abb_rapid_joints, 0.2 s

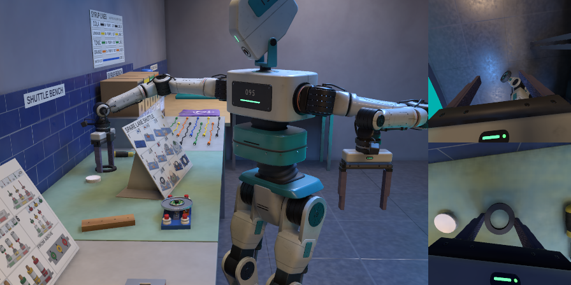R joints 97 70 -119 61 -76 71 -134, 450 -601 14, 0 0 -100, -84 -54 0, 86. L joints 101 133 -98 137 -95 95 -127, 157 477 88, 0 0 -100, 75 -66 0, 111. Torso joints 387. Base. Camera 1224 1055 565, -63 -74 -24, -76 65 -1
T_ROB_R: MoveAbsJ [96.6,69.7,-119.4,61.2,-76.2,71.1,-133.8], vmax, fine, tool0;
T_ROB_R: g_MoveTo 85.9;
T_ROB_L: MoveAbsJ [100.9,133.2,-98.4,137.3,-95.3,95.1,-126.7], vmax, fine, tool0;
T_ROB_L: g_MoveTo 110.7;
Set_torso [386.9];
Set_base [0.0,0.0,0.0];

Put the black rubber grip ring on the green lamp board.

T_ROB_R: MoveAbsJ [98.4,70.4,-119.0,62.2,-77.2,72.9,-133.3], vmax, fine, tool0;
T_ROB_R: g_MoveTo 81.6;
T_ROB_L: MoveAbsJ [100.9,133.3,-98.4,137.3,-95.3,95.1,-126.8], vmax, fine, tool0;
